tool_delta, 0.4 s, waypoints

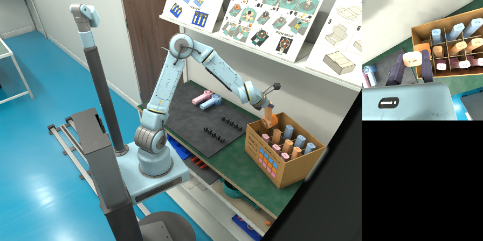R 357 775 1036, 69 64 34, 39 6 -92, 35. Base. Camera 1085, -4 63 78, 100 7 0

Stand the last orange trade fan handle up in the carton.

R449500586497474496465 B500500500
